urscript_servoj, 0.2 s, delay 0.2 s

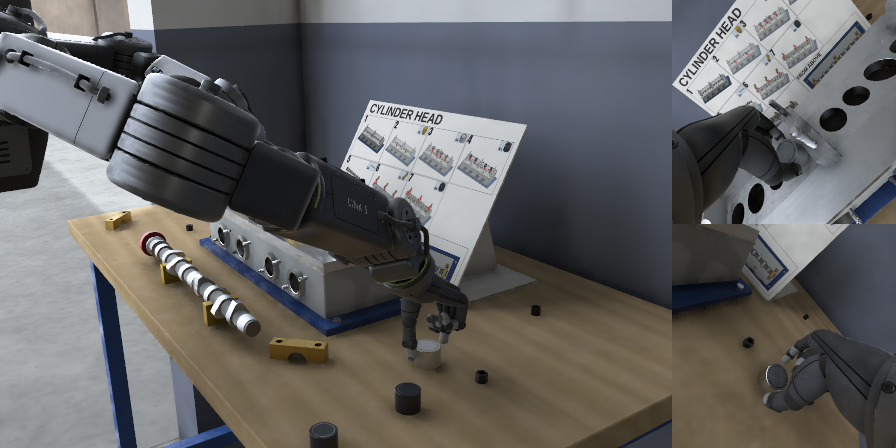R joints 59 74 -89 97 57 -29 31, 505 -379 29, 0 0 -100, 98 18 0, 31, tips 13 9 104, 13 69 105, 5 37 62, -8 34 55, -18 32 50. L joints 83 31 -101 110 41 -71 83, 519 45 120, 0 1 -100, -99 13 0, 18, tips 12 -16 104, 12 -57 105, 6 -37 53, -9 -36 47, -19 -35 43. Torso joints 782. Base. Camera 4 -1003 442, 49 82 -30, 85 -52 -3
servoj([1.0342, 1.2929, -1.5515, 1.7012, 0.9922, -0.4996, 0.5337]) # right
rq_move(158) # right
set_thumb([0.013, 0.009, 0.104]) # right
set_index([0.013, 0.069, 0.105]) # right
set_middle([0.005, 0.037, 0.062]) # right
set_ring([-0.008, 0.034, 0.055]) # right
set_little([-0.018, 0.032, 0.050]) # right
servoj([1.4504, 0.5442, -1.7691, 1.9158, 0.7193, -1.2321, 1.4566]) # left
rq_move(198) # left
set_thumb([0.012, -0.016, 0.104]) # left
set_index([0.012, -0.057, 0.105]) # left
set_middle([0.006, -0.037, 0.053]) # left
set_ring([-0.009, -0.036, 0.047]) # left
set_little([-0.019, -0.035, 0.043]) # left
set_torso([0.782])
set_base([0.000, 0.000, 0.0000])

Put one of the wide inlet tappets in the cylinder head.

servoj([1.0197, 1.2842, -1.5498, 1.6889, 0.9778, -0.4875, 0.5422]) # right
rq_move(187) # right
set_thumb([0.013, 0.016, 0.104]) # right
set_index([0.013, 0.062, 0.105]) # right
set_middle([0.005, 0.036, 0.062]) # right
servoj([1.4410, 0.5422, -1.7746, 1.9116, 0.7078, -1.2258, 1.4613]) # left
rq_move(189) # left
set_thumb([0.011, -0.014, 0.104]) # left
set_index([0.014, -0.059, 0.105]) # left
set_middle([0.006, -0.038, 0.053]) # left
set_ring([-0.009, -0.037, 0.047]) # left
set_little([-0.018, -0.036, 0.043]) # left
set_base([0.000, 0.000, 0.0005])
